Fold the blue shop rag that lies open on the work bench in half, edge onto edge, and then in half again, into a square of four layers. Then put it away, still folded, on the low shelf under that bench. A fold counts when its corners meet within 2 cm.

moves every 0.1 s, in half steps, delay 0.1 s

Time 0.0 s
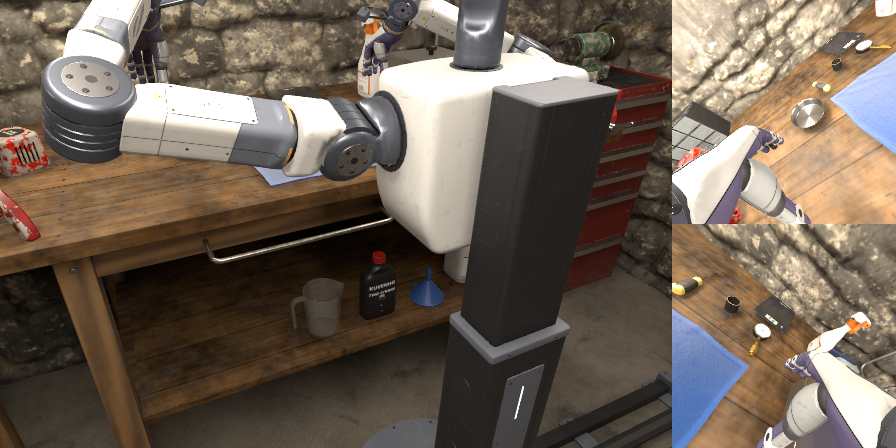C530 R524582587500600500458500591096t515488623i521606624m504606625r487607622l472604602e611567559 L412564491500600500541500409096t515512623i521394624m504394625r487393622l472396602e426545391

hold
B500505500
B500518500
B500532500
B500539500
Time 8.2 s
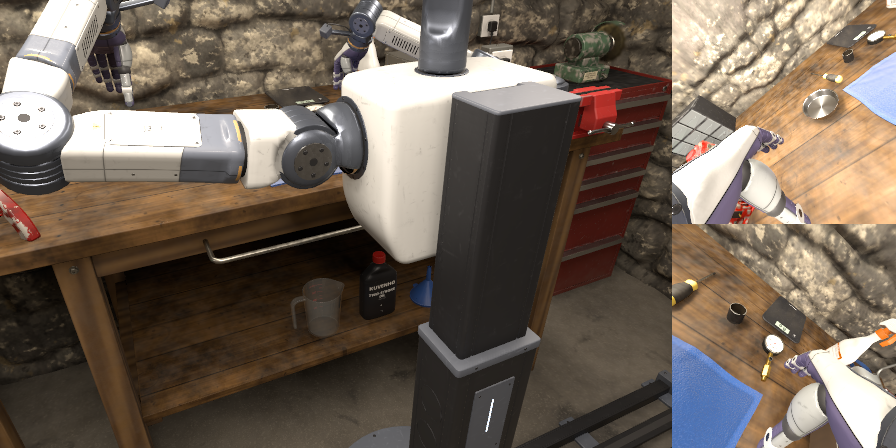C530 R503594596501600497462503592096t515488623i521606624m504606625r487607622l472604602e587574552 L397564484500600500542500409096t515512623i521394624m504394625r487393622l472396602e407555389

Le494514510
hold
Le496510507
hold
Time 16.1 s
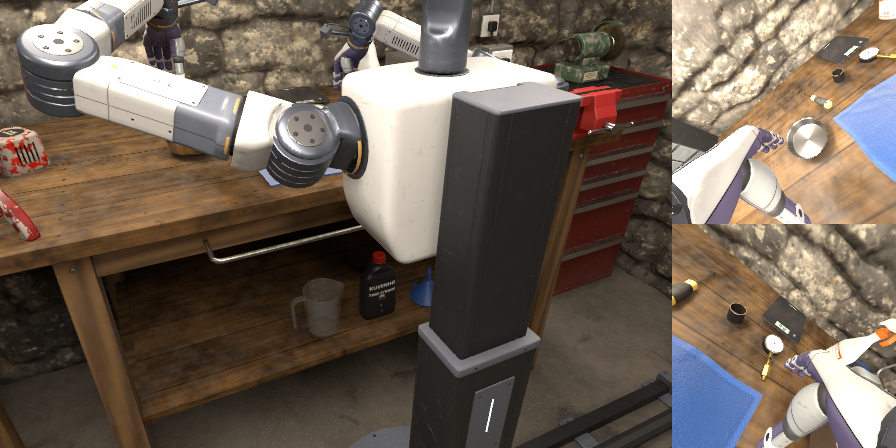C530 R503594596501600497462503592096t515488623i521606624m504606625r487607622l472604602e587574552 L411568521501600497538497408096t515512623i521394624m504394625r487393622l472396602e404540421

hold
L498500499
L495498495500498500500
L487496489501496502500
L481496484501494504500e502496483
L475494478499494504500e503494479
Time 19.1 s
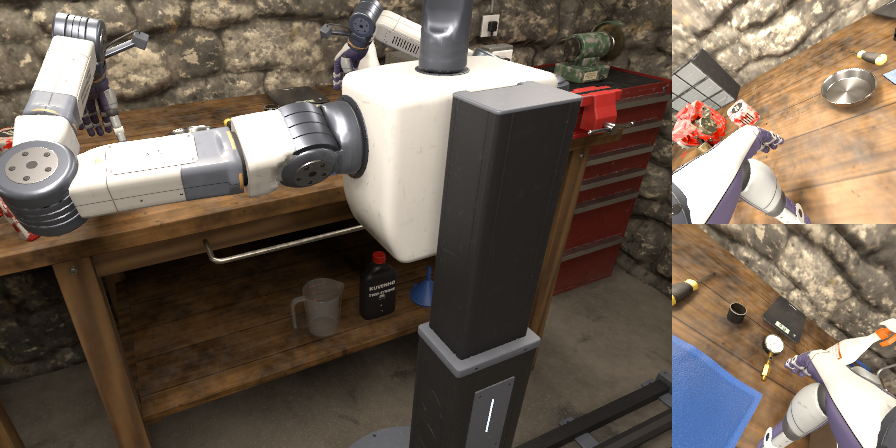C530 R503594596501600497462503592096t515488623i521606624m504606625r487607622l472604602e587573552 L385586487512599501562494422096t515512623i521394624m504394625r487393622l472396602e404572393

L536510542500514500500e490522540
L536504542501514502500e490514542
L537502540501514504500e492506539
L537496538499514504500e492502539
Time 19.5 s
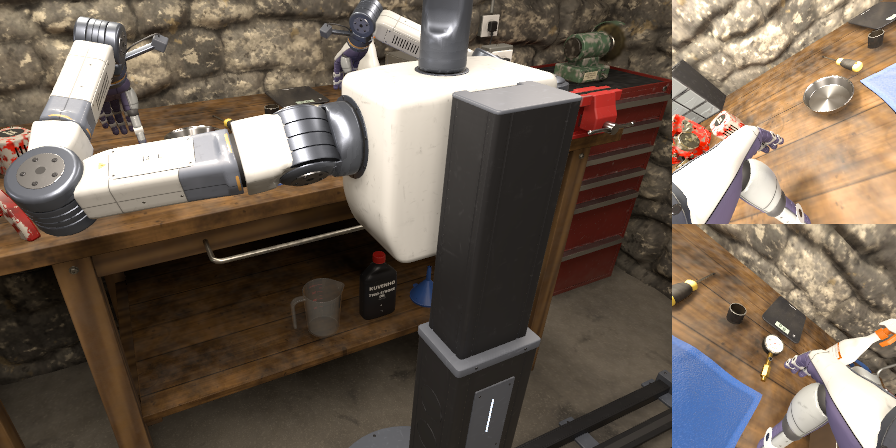C530 R503594597501600497462503592096t515488623i521606624m504606625r487607622l472604602e587573552 L393588496512599500554494416096t515512623i521394624m504394625r487393622l472396602e402576401

L535494536499514504500e493496535
L532492533499512504500e494496533
L531492529500510506500e496494530
L528492526500510506500e497494526
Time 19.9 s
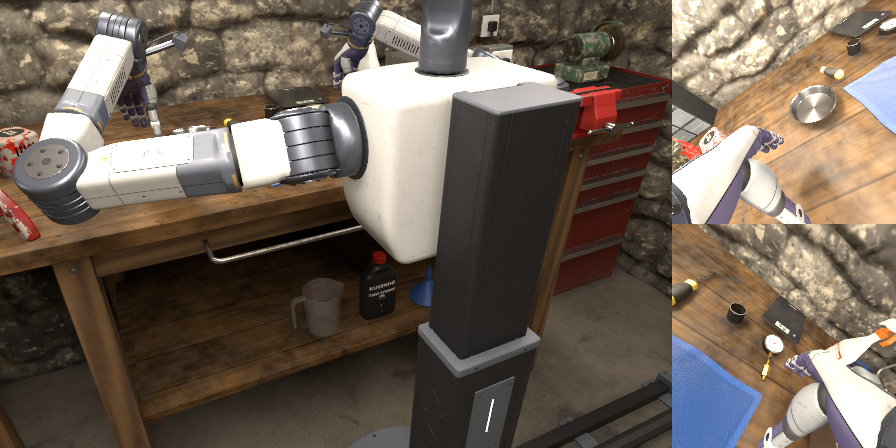C530 R503594597501600497462503592096t515488623i521606624m504606625r487607622l472604602e587574552 L400587504508600498546495411096t515512623i521394624m504394625r487393622l472396602e401576409

L522492521500510506500e497492528
L519492518499508504500e497492519
L516494514499506504500e498492515
L513494511499504504500
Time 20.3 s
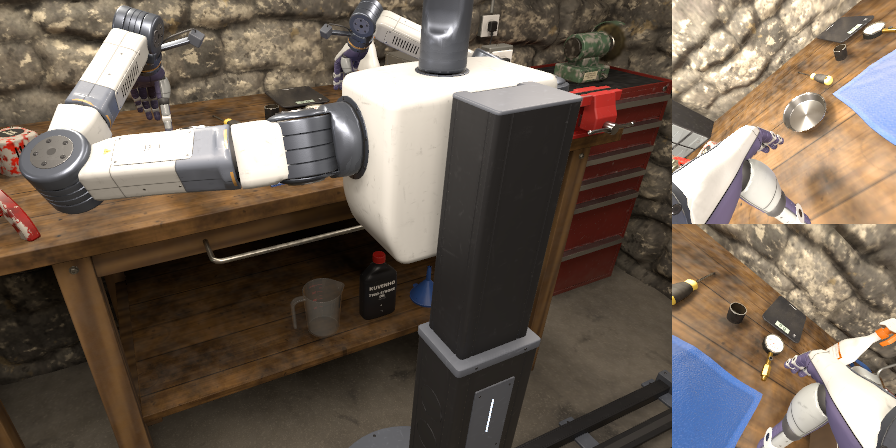C530 R503594596501600497462503592096t515488623i521606624m504606625r487607622l472604602e587574552 L405586508503600497540496408096t515512623i521394624m504394625r487393622l472396602e400574414

L508496506
L505498503
hold
hold
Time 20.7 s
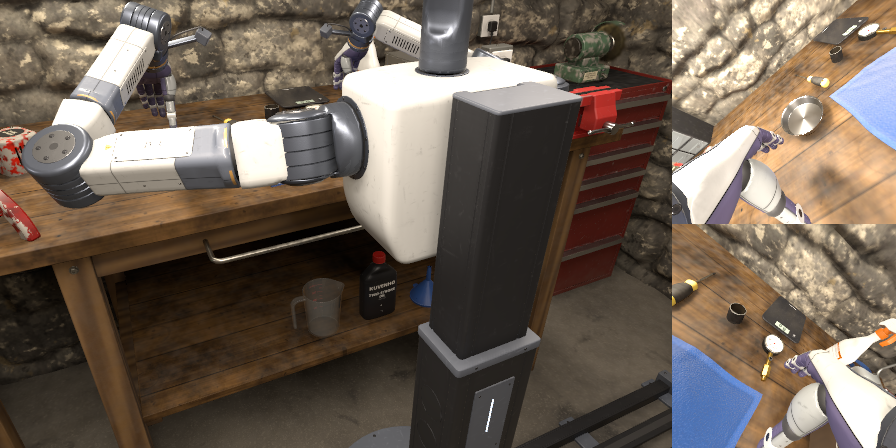C530 R503594596501600497462503592096t515488623i521606624m504606625r487607622l472604602e587574552 L406585510501600497538497408096t515512623i521394624m504394625r487393622l472396602e400574417

hold
hold
R500502500t500507501i500494501m500493500r500493500l500495503 L506502515t500494501i500506501m500507500r500507500l500505503
R501506502t500512501i500488501m500488500r500488500l500491505 L513506532t500489501i500512501m500512500r500512500l500509505
R501510502t500513501i500486501m500488500r500488500l500491504 L519510547t500488501i500514501m500512500r500512500l500509504
